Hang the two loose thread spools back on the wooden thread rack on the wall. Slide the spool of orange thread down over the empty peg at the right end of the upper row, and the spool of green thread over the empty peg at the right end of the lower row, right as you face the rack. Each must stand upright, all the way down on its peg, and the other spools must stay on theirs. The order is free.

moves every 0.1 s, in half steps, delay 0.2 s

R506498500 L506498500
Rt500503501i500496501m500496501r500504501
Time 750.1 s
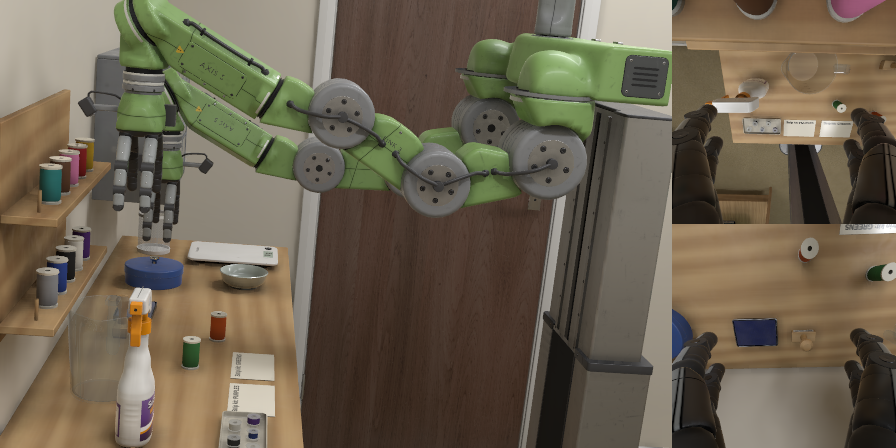C513 R429615711500600500507500400126t518426647i518574647m482574647r482426647e501580716 L435580613500600500493500600126t518574647i518426647m482426647r482574647e508544617

R508498498502496500500t500510503i500485504m500485504r500515504
R514498499506492500500t500503500i500497500m500497500r500503500
R518498497510488501500t500508502i500488503m500488503r500512503
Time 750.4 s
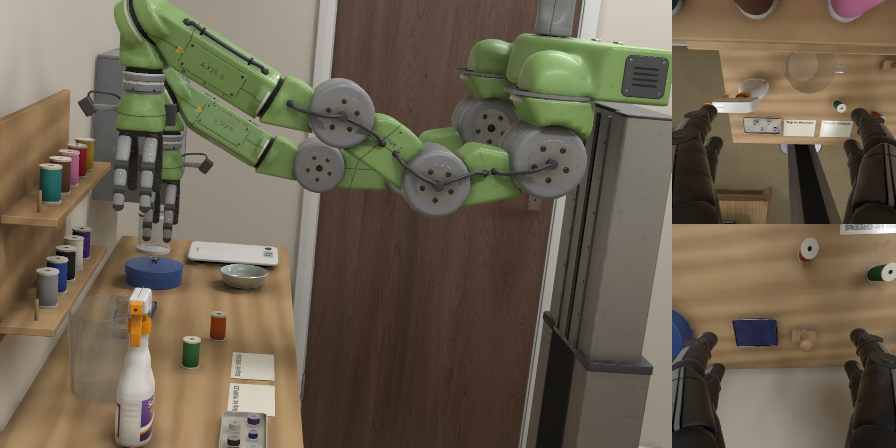C513 R429615711500600500507500400126t518427647i518573647m482573647r482427647e501580716 L435580613500600500493500600126t518574647i518426647m482426647r482574647e508544617

R522500497514484499500t500497498i500504497m500504497r500496497
R526500495516478499500t500499499i500500499m500500499r500500499
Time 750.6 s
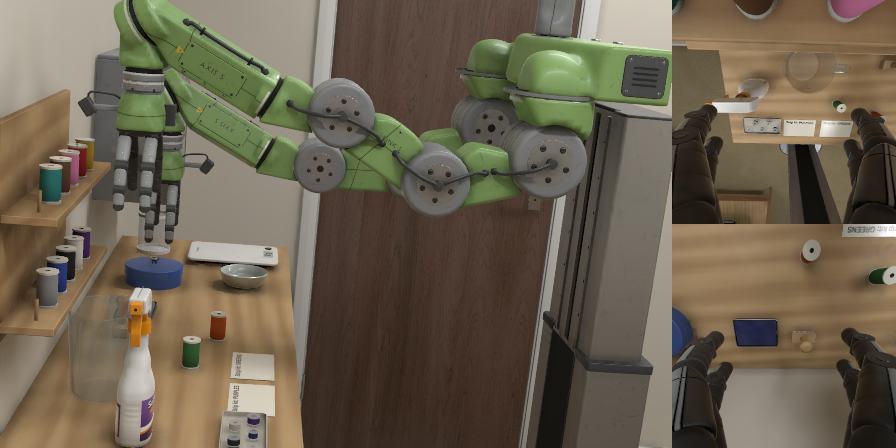C513 R429615711500600502510502400116t518433649i518565649m482565649r482435649e502580715 L435580613500600500493500600126t518574647i518426647m482426647r482574647e508544617

R530500494520474499500t500507501i500490501m500490501r500510501
R532500496522474497500t500502499i500501499m500501499r500499499
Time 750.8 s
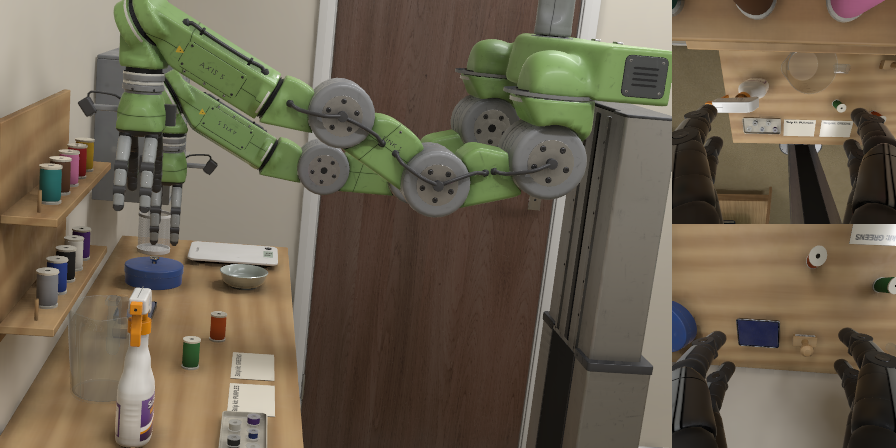C513 R431616711500600507516507401112t518434649i518562649m482562649r482438649e503580713 L435580613500600500493500600126t518574647i518426647m482426647r482574647e508544617

R532502494522472497500t500503498i500500498m500500498r500500498
R531502492522472497500t500505500i500496500m500496500r500504500
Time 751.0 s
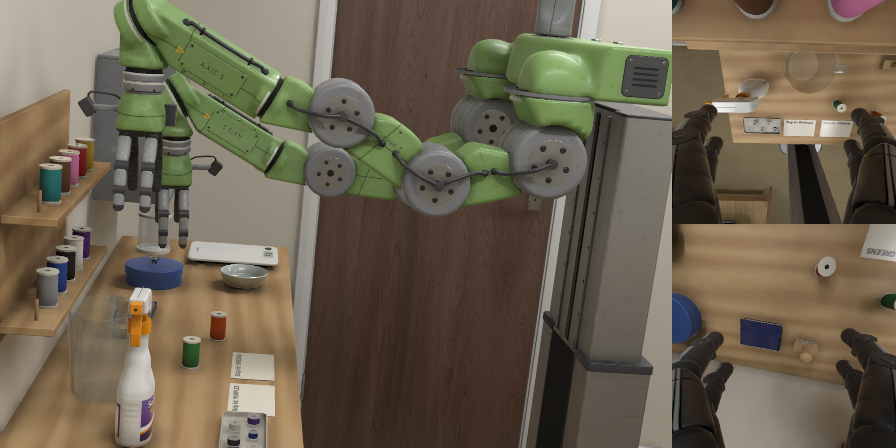C513 R434616710499599514525514404113t518434648i518563648m482563648r482437648e507581711 L435580613500600500493500600126t518574647i518426647m482426647r482574647e508544617

R531504492522472497500t500515502i500480502m500480502r500520502
R531504492522472499500t500502500i500499499m500499499r500501499
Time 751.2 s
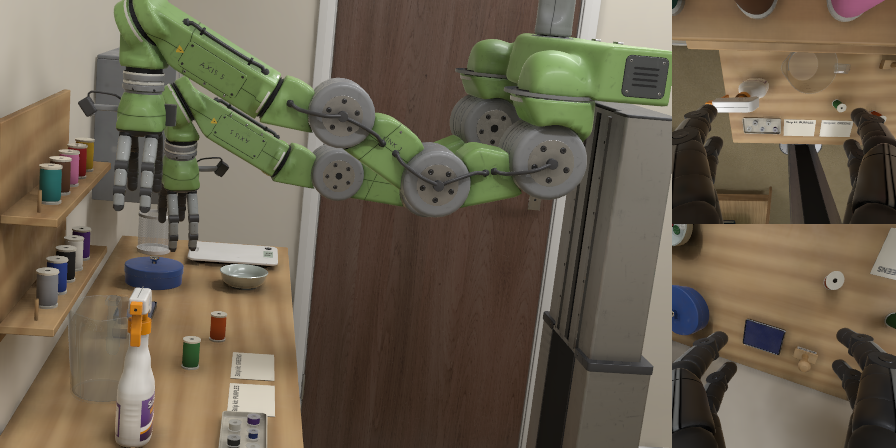C513 R437616710498598522536521409110t518436647i518562648m482562648r482438648e510582709 L435580613500600500493500600126t518574647i518426647m482426647r482574647e508544617

R530506494524472499500t500499499i500502499m500502499r500498499
R530506494524472497500t500507499i500492499m500492499r500508499
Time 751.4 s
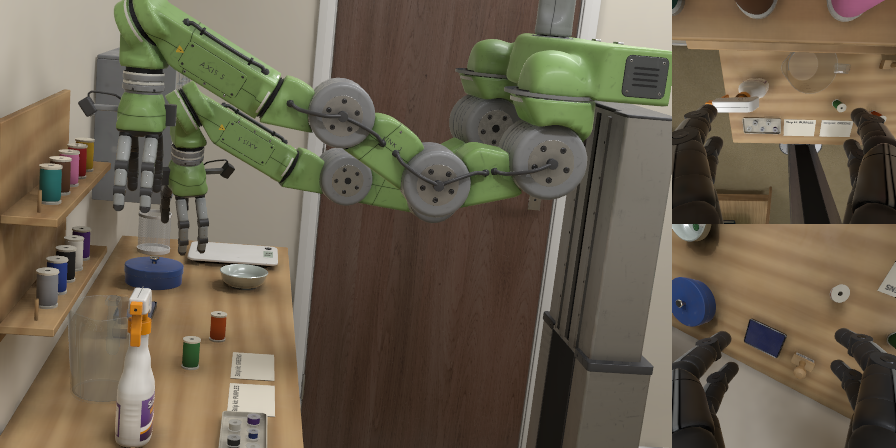C513 R440616709496595529545528415096t518443648i518555649m482555649r482445649e514584706 L435580613500600500493500600126t518574647i518426647m482426647r482574647e508544617

R532508494522472497500t500502499i500501499m500501499r500499499
R532508494522472497500t500505500i500493500m500493500r500507500
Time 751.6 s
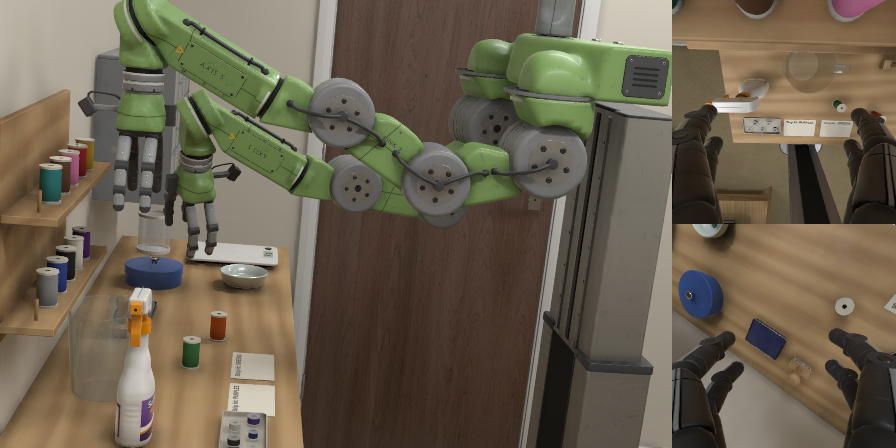C513 R443617709492592537554535424097t518443648i518555648m482555648r482445648e518586704 L435580613500600500493500600126t518574647i518426647m482426647r482574647e508544617

R532508494522472497500t500498500i500504499m500504499r500496499
R530508494522472499500t500499500i500503499m500503499r500497499
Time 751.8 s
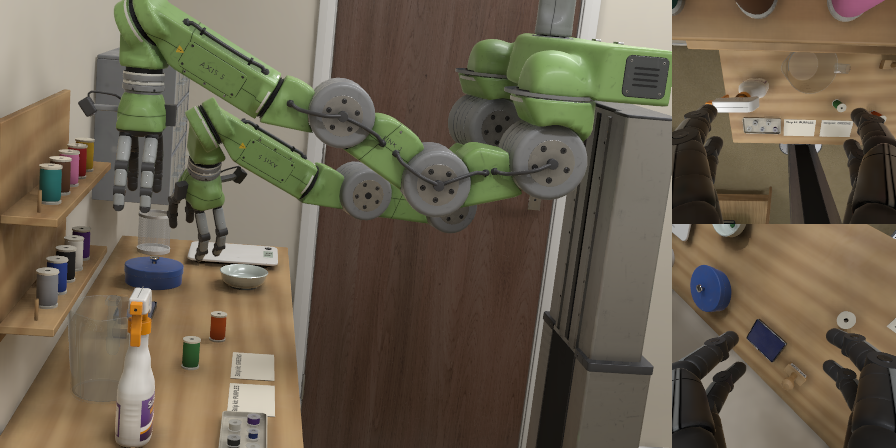C513 R446618708488589544563541434085t518448647i518549648m482549648r482451648e523589703 L435580612500600500493500600126t518574647i518426647m482426647r482574647e508544617

R530510494522474499500t500500499i500500499m500500499r500500499
R530512494522474497500t500506500i500491500m500491500r500509500
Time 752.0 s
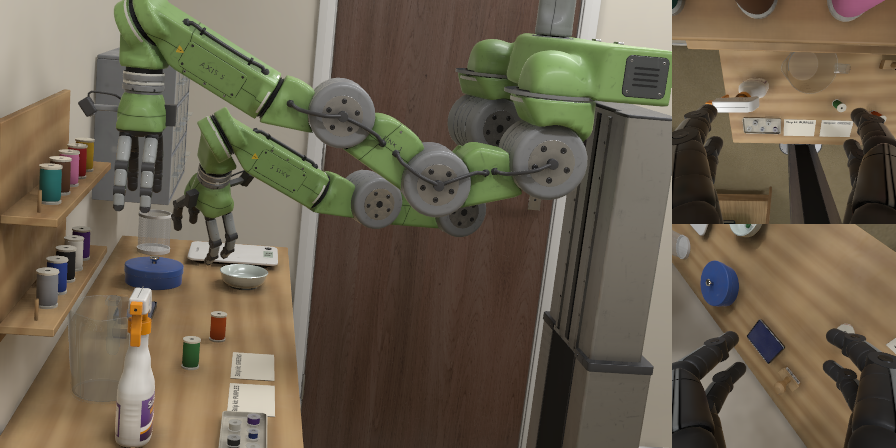C513 R449619707484585550570546445086t518448647i518550648m482550648r482450648e527592702 L435580612500600500493500600126t518574647i518426647m482426647r482574647e508544617

R530512496524472497500t500504500i500499500m500499500r500501500
R528512496522472499500t500507500i500494500m500494500r500506500
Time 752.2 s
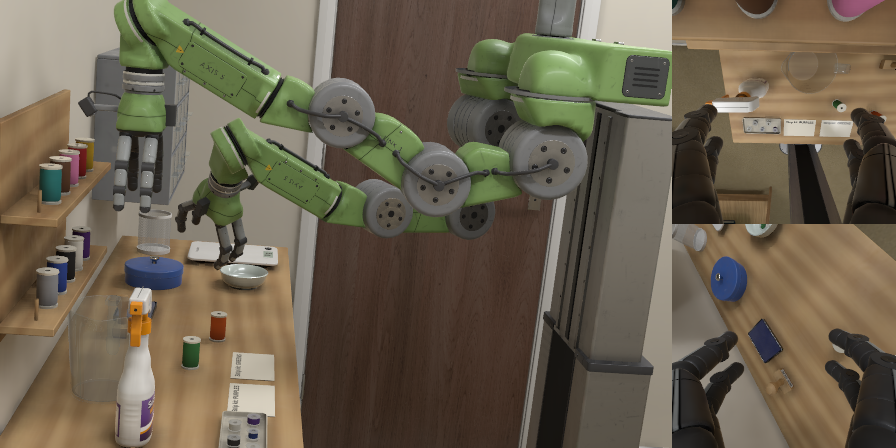C513 R452620706478581555575550456089t518447647i518552647m482552647r482448647e532596701 L435580612500600500493500600126t518574647i518426647m482426647r482574647e508544617

R528512494522472499500t500513499i500484499m500484499r500516499
R530512494522472499500t500502500i500498500m500498500r500502500
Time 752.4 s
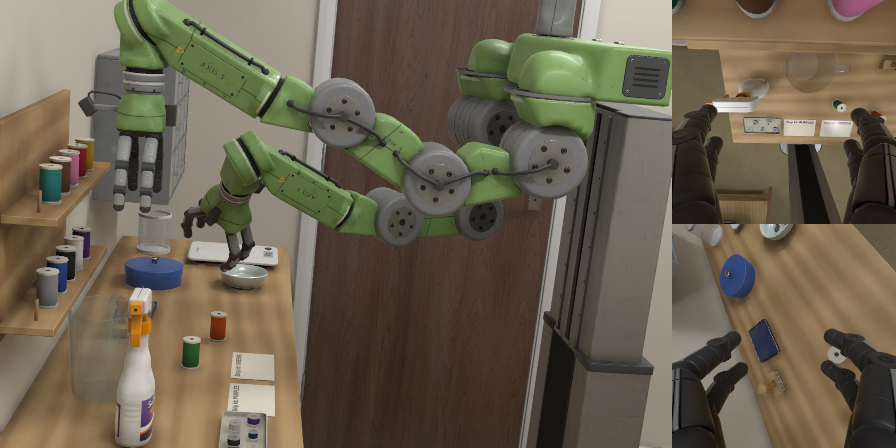C513 R455621706473576559580552469080t518451647i518547647m482547647r482453647e538600701 L435580612500600500493500600126t518574647i518426647m482426647r482574647e508544617

R530514494522472499500t500499500i500502500m500502500r500498500
R528516496522472497500t500501500i500502500m500502500r500498500
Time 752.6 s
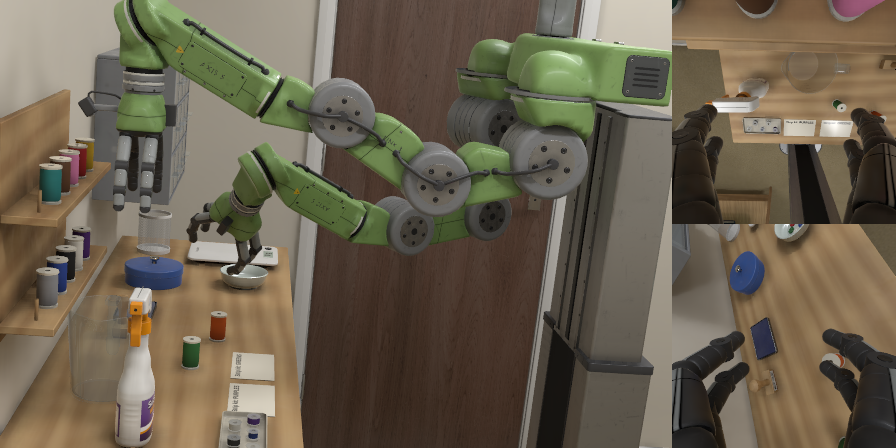C513 R457622705466571562582554483071t518456647i518543647m482543647r482457647e543604701 L435580612500600500493500600126t518574647i518426647m482426647r482574647e508544617

R526518495522474497500t500501500i500500499m500500499r500500499
R526518495522474499500
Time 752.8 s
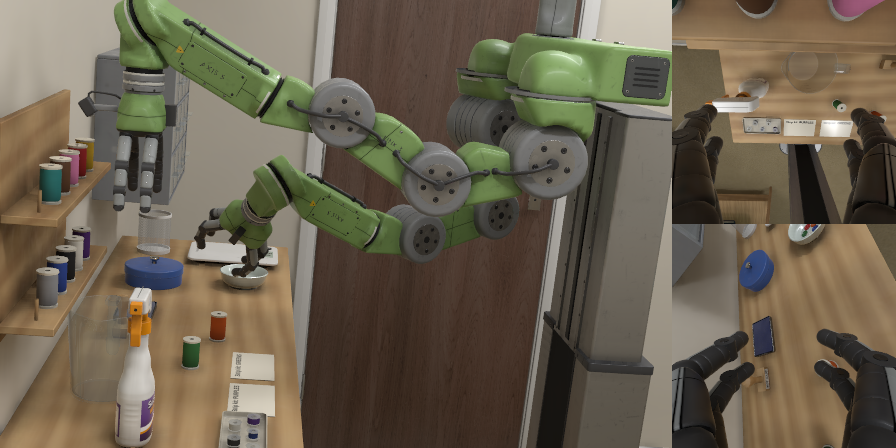C513 R460623704460566563584555497070t518456647i518542647m482542647r482458647e549607703 L435580612500600500493500600126t518574647i518426647m482426647r482574647e508544617

R524518495522472499500t500501500i500498500m500498500r500502500
R522520493522472499500t500507500i500491500m500491500r500509500
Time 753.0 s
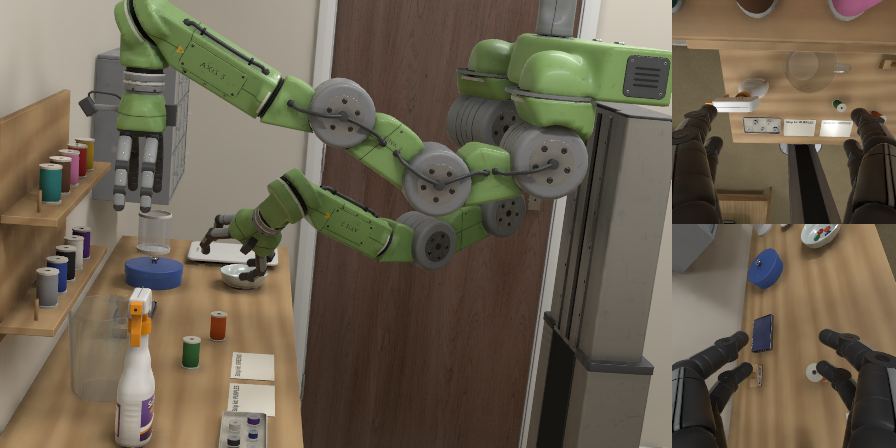C513 R463625704454561564584553510068t518458647i518542647m482542647r482458647e554610704 L435580612500600500493500600126t518574647i518426647m482426647r482574647e508544617

R522520493522472499500t500502499i500497500m500497500r500503500
R522520495522472499500t500506499i500492499m500492499r500508499
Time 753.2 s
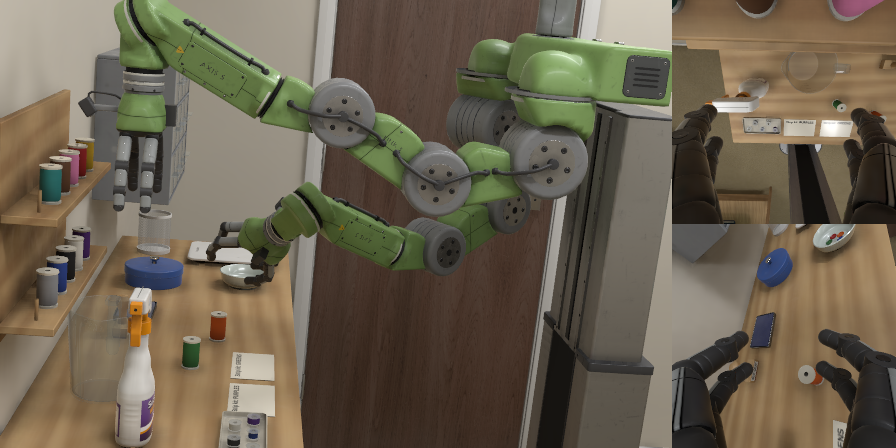C513 R465627703447556564582552524068t518458647i518542646m482542646r482458646e559613707 L435580612500600500493500600126t518574647i518426647m482426647r482574647e508544617

R522522495522472499500t500501500i500501500m500501500r500499500
R520524495522472499500t500500501
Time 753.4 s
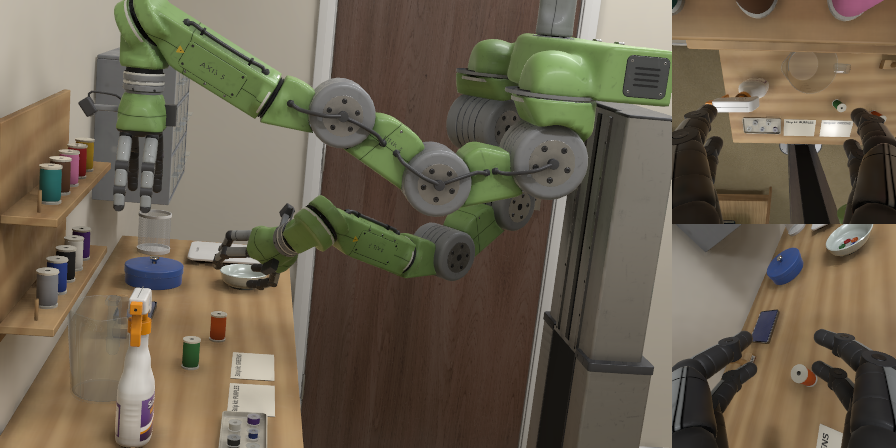C513 R467629702440551562579549537059t518462647i518537646m482537646r482463646e564616710 L435580612500600500493500600126t518574647i518426647m482426647r482574647e508544617

R516522495522472499500
R514524495522472499500t500499500
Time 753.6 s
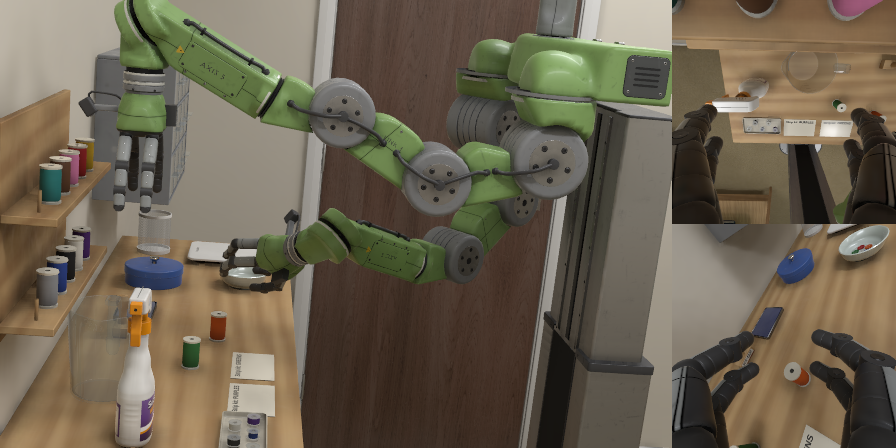C513 R469632701434546559575545549055t518464646i518535646m482535646r482465646e569618713 L435580612500600500493500600126t518574647i518426647m482426647r482574647e508544617

R514526497522472499500
R512528499522470499500
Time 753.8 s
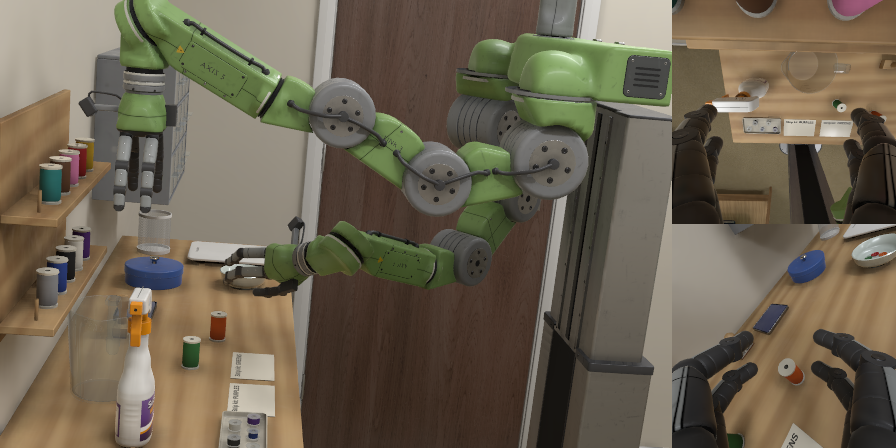C513 R471634700428542555569539561059t518462647i518537646m482537646r482463646e573620717 L435580613500600500493500600126t518574647i518426647m482426647r482574647e508544617

R510530499522470499500
R508528498522472501500
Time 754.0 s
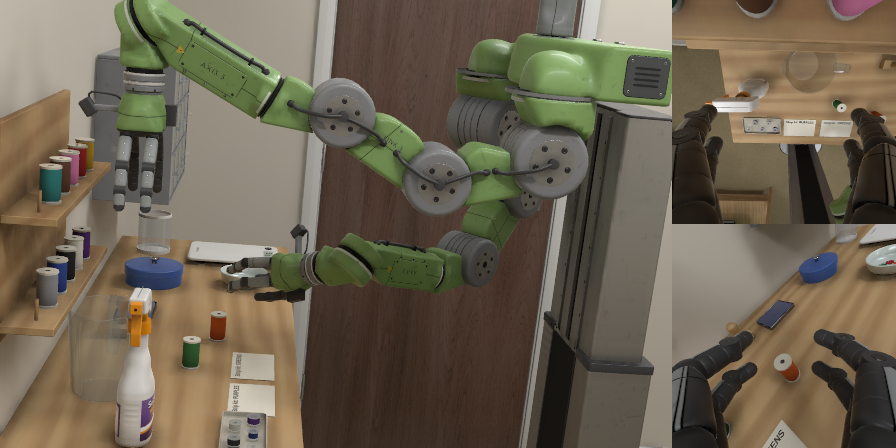C513 R472637699422537551562533571059t518462647i518537646m482537646r482462646e577621720 L435580613500600500493500600126t518574647i518426647m482426647r482574647e508544617

R506528500522472499500
R504528502522472499500
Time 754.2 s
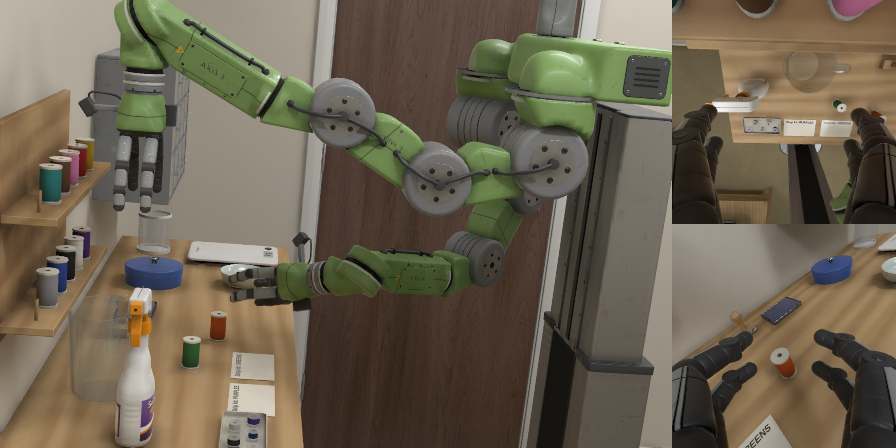C513 R473640699417534545554527580059t518462647i518537646m482537646r482462646e581622724 L435580613500600500493500600126t518574647i518426647m482426647r482574647e508544617

R502526502520472499500
R500524502518474499500
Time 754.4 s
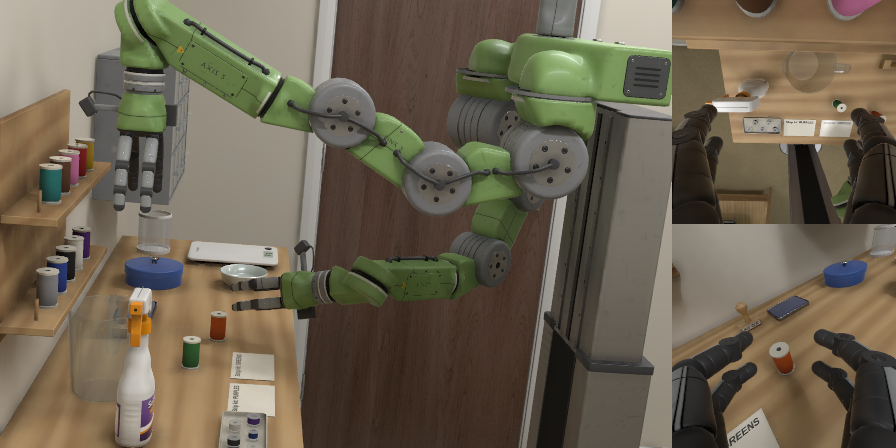C513 R473643699413531538545519587059t518462647i518538646m482538646r482462646e585622727 L435580613500600500493500600126t518574647i518426647m482426647r482574647e508544617

R498520502516476501500
R498516502514480501500
